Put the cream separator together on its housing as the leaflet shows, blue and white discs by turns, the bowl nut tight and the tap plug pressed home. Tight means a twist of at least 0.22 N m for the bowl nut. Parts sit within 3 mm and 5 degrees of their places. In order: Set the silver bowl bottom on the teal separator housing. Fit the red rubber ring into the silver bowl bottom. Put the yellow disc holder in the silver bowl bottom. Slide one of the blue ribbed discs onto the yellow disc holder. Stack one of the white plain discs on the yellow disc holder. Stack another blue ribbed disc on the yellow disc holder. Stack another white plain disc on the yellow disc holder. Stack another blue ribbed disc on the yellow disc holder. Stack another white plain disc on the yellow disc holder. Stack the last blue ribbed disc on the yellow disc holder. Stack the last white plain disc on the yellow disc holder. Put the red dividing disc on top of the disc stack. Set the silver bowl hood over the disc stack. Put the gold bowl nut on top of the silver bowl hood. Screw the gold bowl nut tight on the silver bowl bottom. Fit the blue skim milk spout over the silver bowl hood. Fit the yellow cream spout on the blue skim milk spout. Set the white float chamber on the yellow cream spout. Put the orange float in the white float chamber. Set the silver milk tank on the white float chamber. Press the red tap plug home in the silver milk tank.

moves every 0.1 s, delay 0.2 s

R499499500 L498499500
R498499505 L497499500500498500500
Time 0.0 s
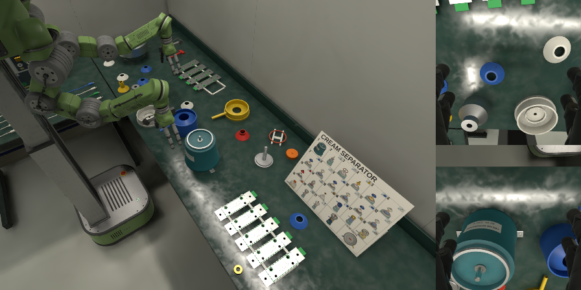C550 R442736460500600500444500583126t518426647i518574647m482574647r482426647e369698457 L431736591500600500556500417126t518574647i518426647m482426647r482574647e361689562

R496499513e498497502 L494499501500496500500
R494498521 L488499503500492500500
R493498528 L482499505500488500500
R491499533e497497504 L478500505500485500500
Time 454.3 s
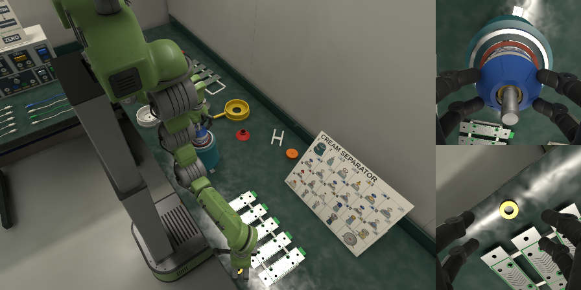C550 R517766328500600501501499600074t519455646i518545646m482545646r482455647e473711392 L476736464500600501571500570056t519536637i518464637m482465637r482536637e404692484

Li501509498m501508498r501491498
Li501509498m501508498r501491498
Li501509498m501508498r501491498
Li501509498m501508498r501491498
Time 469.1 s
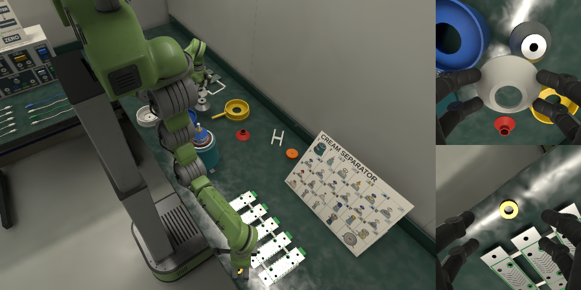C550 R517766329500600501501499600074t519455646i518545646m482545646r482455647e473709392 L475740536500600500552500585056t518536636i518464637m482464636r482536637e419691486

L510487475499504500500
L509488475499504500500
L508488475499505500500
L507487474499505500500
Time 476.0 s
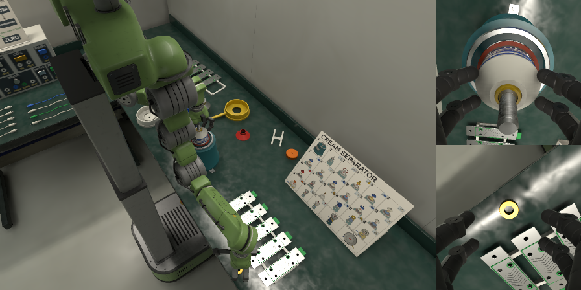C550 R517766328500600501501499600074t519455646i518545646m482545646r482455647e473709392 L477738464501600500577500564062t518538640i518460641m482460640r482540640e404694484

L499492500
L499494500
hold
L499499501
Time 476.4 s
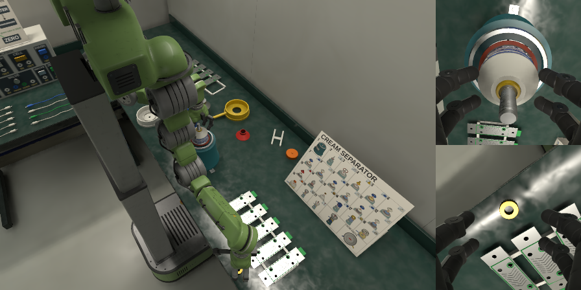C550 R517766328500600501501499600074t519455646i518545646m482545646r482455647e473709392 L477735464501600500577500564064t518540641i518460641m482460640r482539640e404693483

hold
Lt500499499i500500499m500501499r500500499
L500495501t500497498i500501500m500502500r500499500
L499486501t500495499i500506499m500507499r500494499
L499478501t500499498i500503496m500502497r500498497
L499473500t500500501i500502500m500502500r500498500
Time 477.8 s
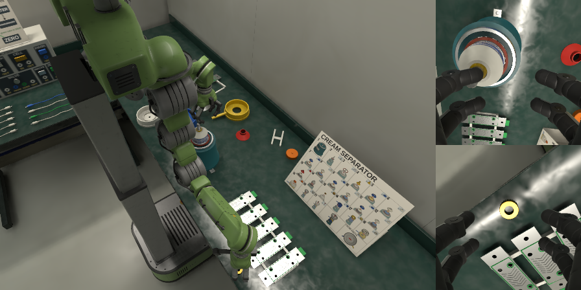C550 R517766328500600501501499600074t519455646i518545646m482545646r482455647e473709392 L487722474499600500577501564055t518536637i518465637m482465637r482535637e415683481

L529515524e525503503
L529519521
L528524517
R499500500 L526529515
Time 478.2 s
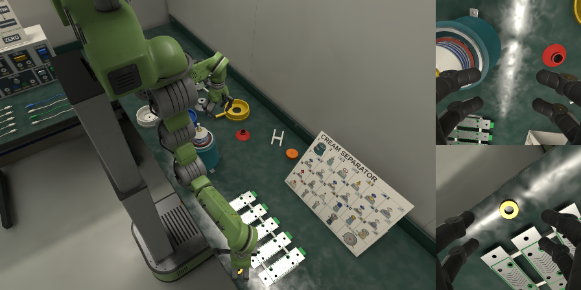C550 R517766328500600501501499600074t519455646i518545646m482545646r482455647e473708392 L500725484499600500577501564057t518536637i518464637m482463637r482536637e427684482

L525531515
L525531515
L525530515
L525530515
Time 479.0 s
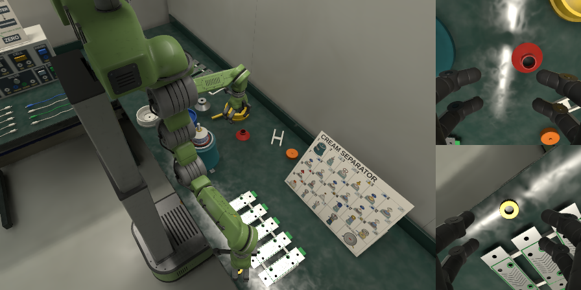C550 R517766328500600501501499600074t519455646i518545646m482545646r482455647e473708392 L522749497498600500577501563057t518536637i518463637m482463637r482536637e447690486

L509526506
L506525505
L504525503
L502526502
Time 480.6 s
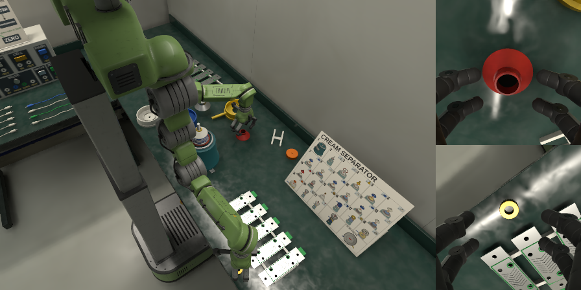C550 R517766328500600501501499600074t519455646i518545646m482545646r482455647e473708392 L530776502500600501577500564057t518536637i518463637m482463637r482536637e457693489

L499513500
L499511500
L498510500
L499507500
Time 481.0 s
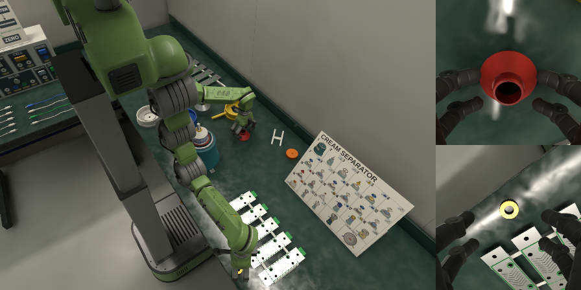C550 R517766328500600501501499600074t519455646i518545646m482545646r482455647e473708392 L530782502500600500578500563057t518536637i518463637m482463637r482536637e459693489

L499506500
L500505501
L500505501
L499505500
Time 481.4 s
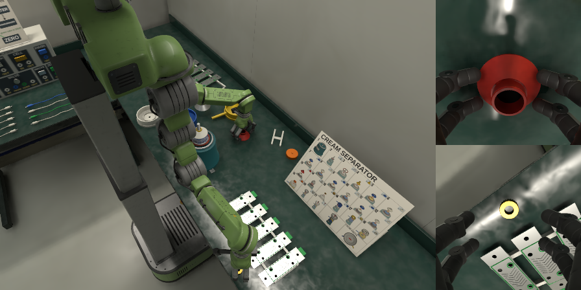C550 R517766328500600501501499600074t519455646i518545646m482545646r482455647e473708392 L530785502500600500578500563057t518536637i518463637m482463637r482536637e460693489

L498504500
hold
hold
Lt500499500m500501500r500500499
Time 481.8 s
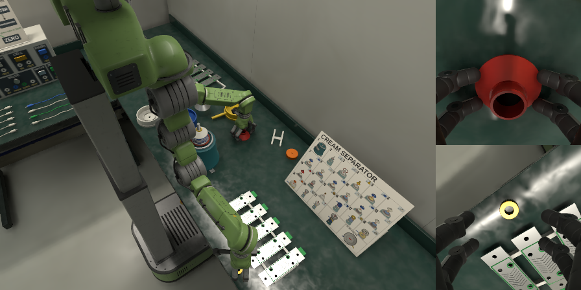C550 R517766328500600501501499600074t519455646i518545646m482545646r482455647e473708392 L531786502500600501578499563058t518537637i518463636m482463637r482536636e461693490

Lt500498500i500502500m500502500r500498500
Lt500495499i500507499m500507499r500494499
Li500508499m500508499r500493499
Lt500494499i500509499m500509499r500493499
Li500510498m500510498r500492498
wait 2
L498501500
L498498500
L498496500
L499494500
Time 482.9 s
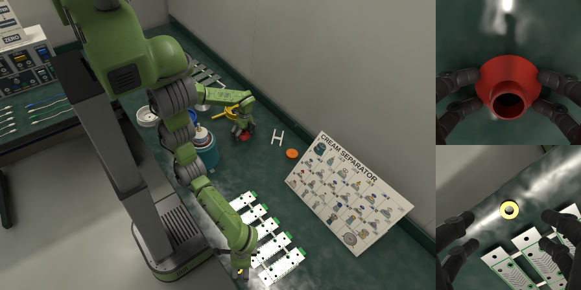C550 R517766328500600501501499600074t519455646i518545646m482545646r482455647e473708392 L531786502500600501578499563057t518537637i518463636m482463636r482536636e461693490

L498493500
L499493500
L499495500
hold
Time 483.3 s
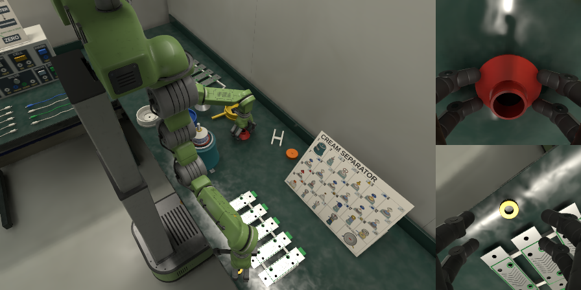C550 R517766328500600501501499600074t519455646i518545646m482545646r482455647e473708392 L530785502500600501578499563057t518537637i518464636m482463636r482536636e460693489

hold
hold
L498492499
L497483498
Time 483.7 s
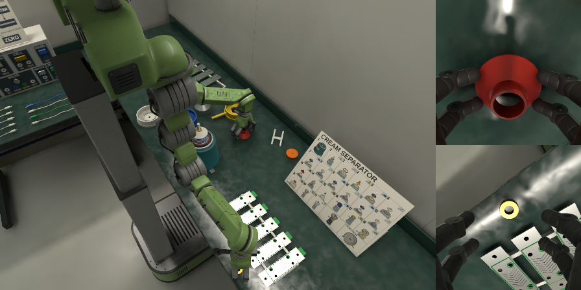C550 R517766328500600501501499600074t519455646i518545646m482545646r482455647e473708392 L531783502500600501578499563057t518537637i518464636m482463636r482536636e459693489

L496477498499500500500
L494476498
L494474498
L494474498500499501500
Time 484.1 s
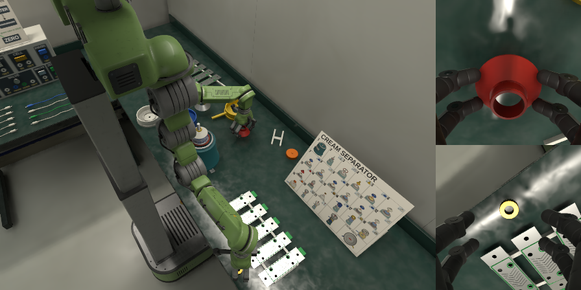C550 R517766328500600501501499600074t519455646i518545646m482545646r482455647e473708392 L530777501501600500578500563057t518537637i518464636m482463636r482536636e456694489

L494474497
L493474496
L491473494
L488473493
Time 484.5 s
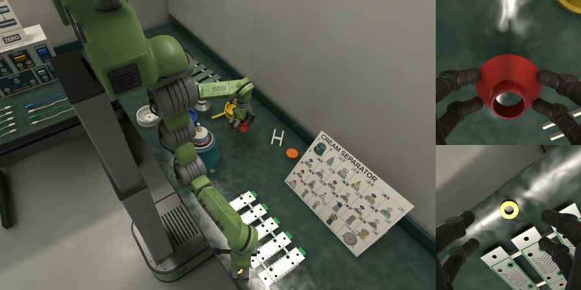C550 R517766328500600501501499600074t519455646i518545646m482545646r482455647e473708392 L527766500500600500577500564057t518537637i518464636m482463636r482536636e452694488

L486473493
L485473492
L484474491
L483475491
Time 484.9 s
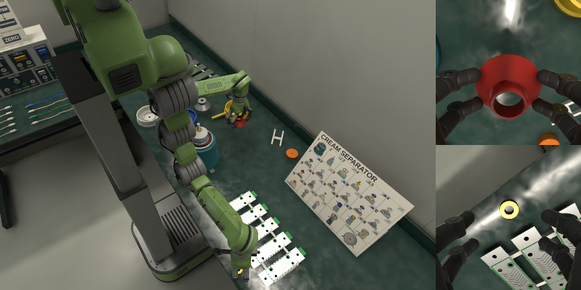C550 R517766328500600501501499600074t519455646i518545646m482545646r482455647e473708392 L523755497500600500577500564057t518537637i518464636m482463636r482536636e447693486

L483475491
L483474491
L483474491
L483476491
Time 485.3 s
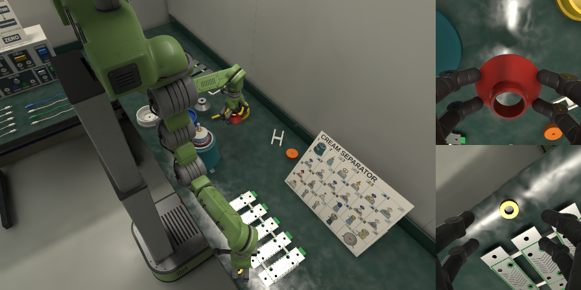C550 R517766328500600501501499600074t519455646i518545646m482545646r482455647e473708392 L516744493501600500577500564057t518537637i518464636m482464636r482536636e441692485

L483477491
L481477490
L480478489
L479480487
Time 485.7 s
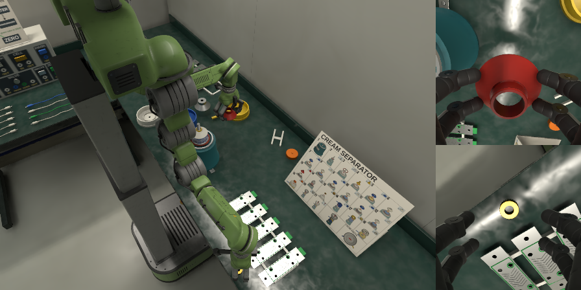C550 R517766328500600501501499600074t519455646i518545646m482545646r482455647e473708392 L510734489501600500577500564057t518537637i518464636m482464636r482536636e435689483

L479482486
L478485485
L477489485
L476491483
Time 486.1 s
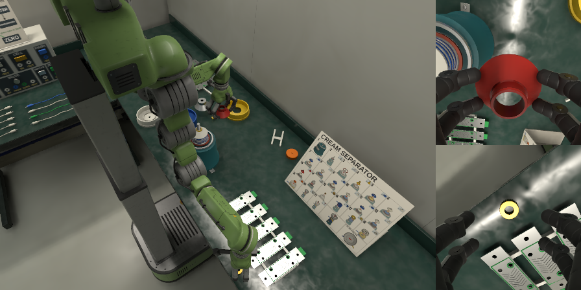C550 R517766328500600501501499600074t519455646i518545646m482545646r482455647e473708392 L502726484501600500577500564057t518537637i518464636m482464636r482536636e429686482

L474493482
L473494482
L475496483
L478497484
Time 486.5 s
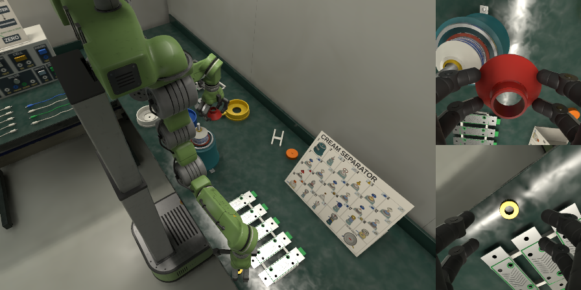C550 R517766328500600501501499600074t519455646i518545646m482545646r482455647e473708392 L492722476500600500577500564057t518537637i518464636m482464636r482536636e420684481

L481498486
L484499488
L485499489
L485500489
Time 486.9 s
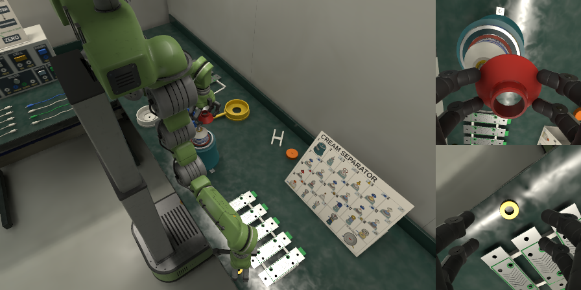C550 R517766328500600501501499600074t519455646i518545646m482545646r482455647e473708392 L483721470500600500577500564057t518537637i518464636m482464636r482536636e412684481

L488500491
L490501494
L494502496
L496505497
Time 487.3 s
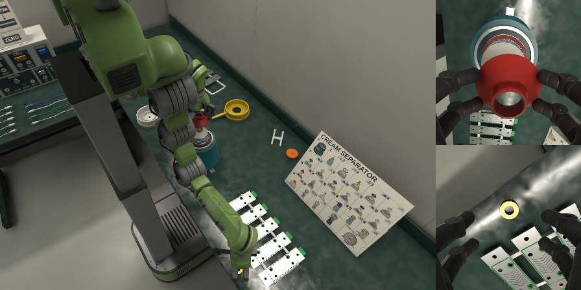C550 R517766328500600501501499600074t519455646i518545646m482545646r482455647e473708392 L478721465500600500577500564057t518537637i518464636m482464636r482536636e408684482

L498507499
L499509500
L500512501
L499515501
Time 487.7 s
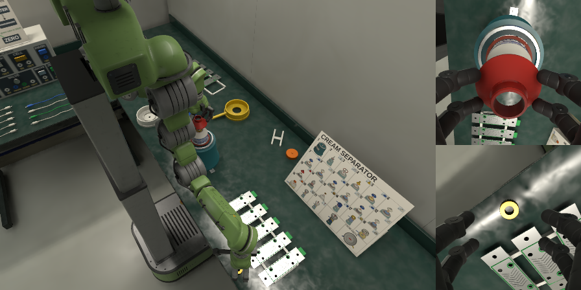C550 R517766328500600501501499600074t519455646i518545646m482545646r482455647e473708392 L477723464500600500577500564057t518537637i518464636m482464636r482536636e407685483

L499516501
L499516501
L500514500t500493497i500509498m500508498r500491498
L500513500
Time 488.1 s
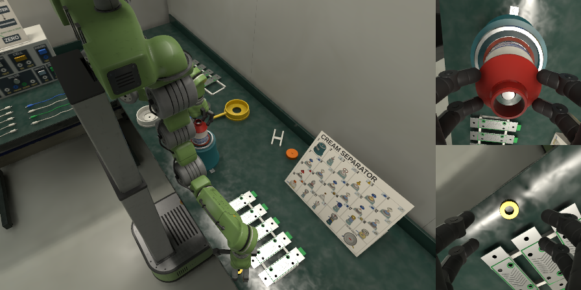C550 R517766328500600501501499600074t519455646i518545646m482545646r482455647e473708392 L477729464500600500577500564057t518537637i518464636m482464636r482536636e406689483

hold
hold
L499500500
hold
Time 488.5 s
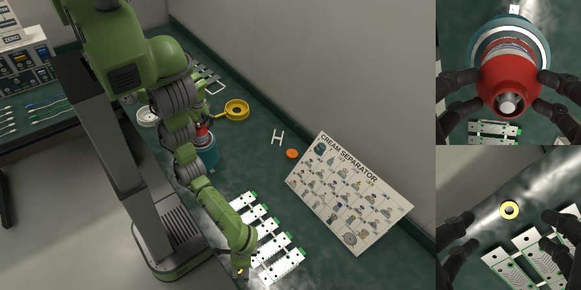C550 R517766328500600501501499600074t519455646i518545646m482545646r482455647e473708392 L477733464500600500577500564057t518537636i518464636m482464636r482536636e406693483

hold
L499501502
L498503502
L498505502
L498505501
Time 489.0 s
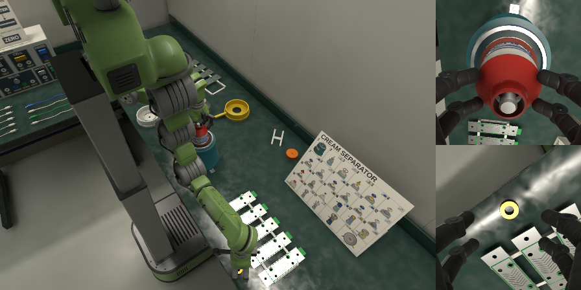C550 R517766328500600501501499600074t519455646i518545646m482545646r482455647e473708392 L477734464500600500577500564057t518537636i518464636m482464636r482536636e406693483

L498506501
L499506500
L499504500
hold
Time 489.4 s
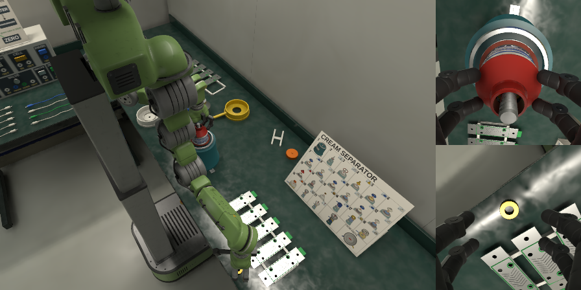C550 R517766328500600501501499600074t519455646i518545646m482545646r482455647e473708392 L477736464500600500577500564057t518537636i518464636m482464636r482536636e405694483

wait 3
Lt500495499i500506499m500506499r500494499
Lt500499500i500502500m500502500r500498500
Lt500501501i500499501m500499501r500501501
Li500498502m500498502r500502502
Lt500502504i500497504m500497504r500503504
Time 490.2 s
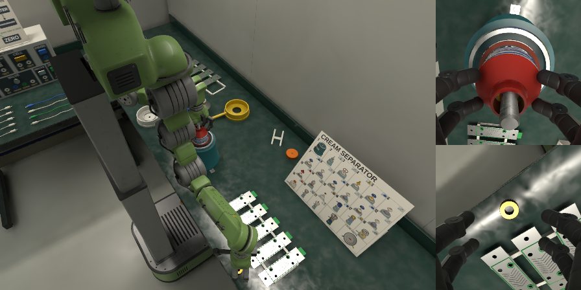C550 R517766328500600501501499600074t519455646i518545646m482545646r482455647e473708392 L477737464500600500577500564057t518537636i518463637m482464636r482535636e405694483

Lt500501503
hold
hold
L499499501
